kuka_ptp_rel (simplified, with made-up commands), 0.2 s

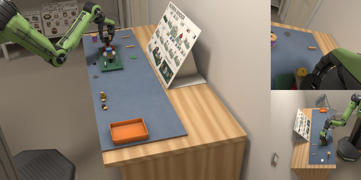R joints 32 -7 95 -90 -10, 619 -87 105, 0 1 -100, 98 20 0, 51, tips 16 13 124, 23 79 125, 6 79 126, -10 43 56. Torso joints 700. Base. Camera -336 -1314 780, 57 61 -55, 70 -71 -6

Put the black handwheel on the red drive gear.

PTP_REL {A1 -0.19, A2 0.04, A3 -0.07, A4 0.26, A5 -0.02}
GRIP(35.7)
